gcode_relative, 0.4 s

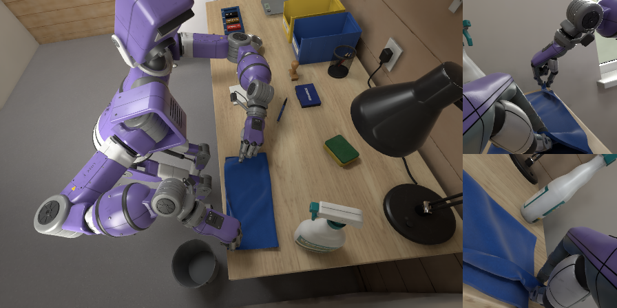R 279 -515 33, 8 -35 -93, 94 -29 19, 0, tips 15 40 123, 16 55 125, 7 45 63, -10 43 56. L 338 -260 40, -41 -41 -81, -3 90 -44, 0, tips 15 -37 125, 16 -52 126, 7 -45 63, -10 -43 56. Camera 329 -630 672, -3 53 -85, 99 -10 -10

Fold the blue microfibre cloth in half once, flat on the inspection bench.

T2 G91 G1 X-0.2 Y10.3 Z-11.4 A1.7 B0.2 C0.0 S0.0
